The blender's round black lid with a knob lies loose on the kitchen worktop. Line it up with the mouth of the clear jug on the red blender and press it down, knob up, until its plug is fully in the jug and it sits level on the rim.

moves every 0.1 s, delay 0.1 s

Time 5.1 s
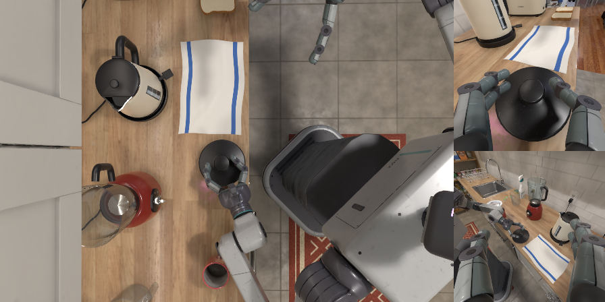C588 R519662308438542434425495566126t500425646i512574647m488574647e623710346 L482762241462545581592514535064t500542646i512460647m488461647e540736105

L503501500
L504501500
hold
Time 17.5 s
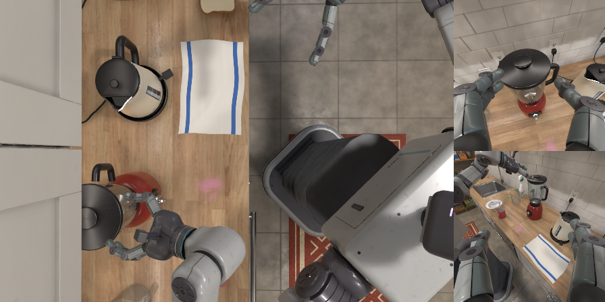C588 R519662307438543434425495566126t500425646i512574647m488574647e623710346 L440674215413547514524515596084t500551646i512450647m488449647e485673118

L524493504
L518495503
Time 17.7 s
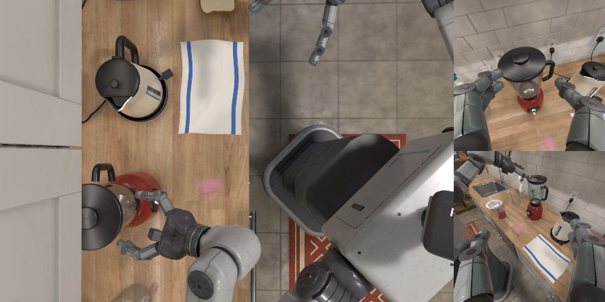C588 R519662307438543434425495566126t500425646i512574647m488574647e623710346 L445673216413547514524515596085t500551646i512450647m488449647e486669118

L511497502
hold
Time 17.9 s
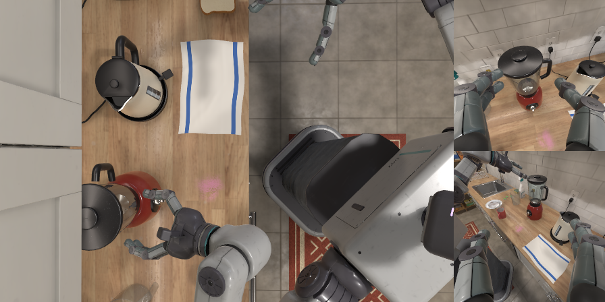C588 R519662307438543434425495566126t500425646i512574647m488574647e623710346 L448672216413547514524515596085t500551646i512450647m488449647e488665118

hold
hold
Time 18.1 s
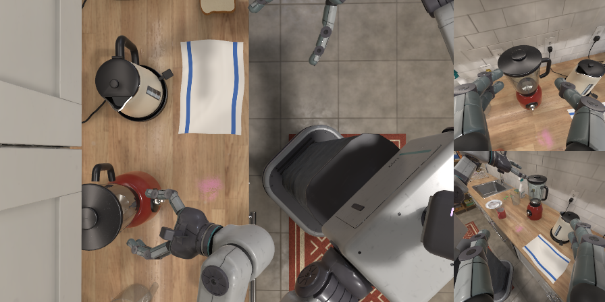C588 R519662307438543434425495566126t500425646i512574647m488574647e623710346 L449672216413547514524515596085t500551646i512450647m488449647e488664118

hold
hold
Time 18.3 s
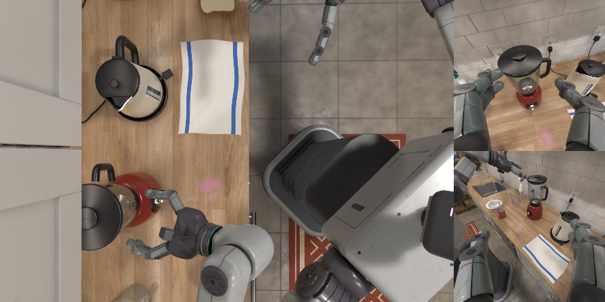C588 R519662307438543434425495566126t500425646i512574647m488574647e623710346 L449672216413547514524515596085t500551646i512450647m488449647e488664118

L503499502
L503498502
hold
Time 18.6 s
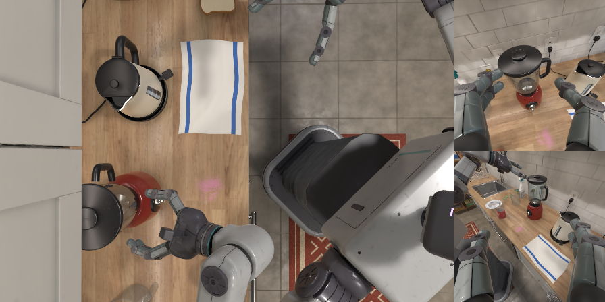C588 R519662307438543434425495566126t500425646i512574647m488574647e623710346 L449672216413547514524515596085t500551646i512450647m488449647e488664118

L503499501
L503500501
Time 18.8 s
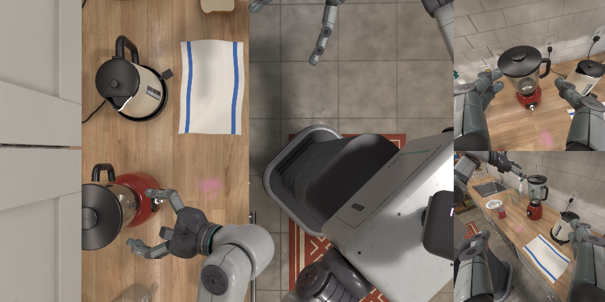C588 R519662307438543434425495566126t500425646i512574647m488574647e623710346 L449671217413547514524515596085t500551646i512450647m488449647e488663118

hold
hold
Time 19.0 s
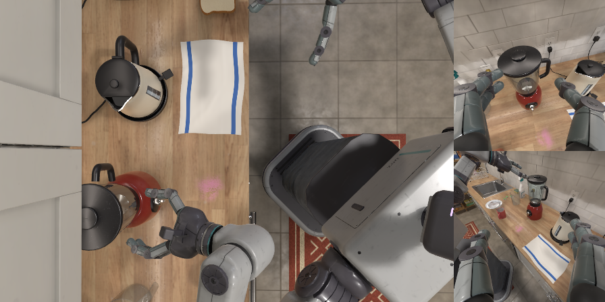C588 R519662307438543434425495566126t500425646i512574647m488574647e623710346 L449671217413547514524515596085t500551646i512450647m488449647e488663118

hold
hold
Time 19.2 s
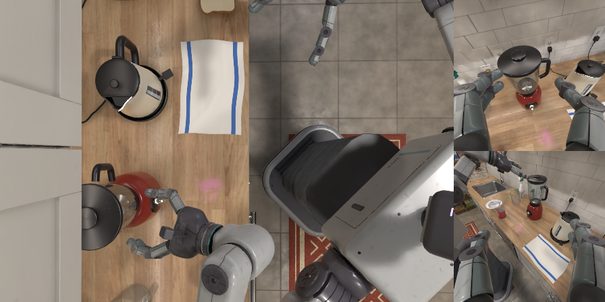C588 R519662307438543434425495566126t500425646i512574647m488574647e623710346 L449671217413547514524515596085t500551646i512450647m488449647e488663118

hold
hold
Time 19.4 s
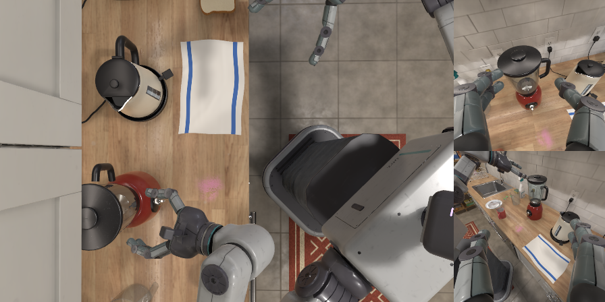C588 R519662307438543434425495566126t500425646i512574647m488574647e623710346 L449671217413547514524515596085t500551646i512450647m488449647e488663118

done
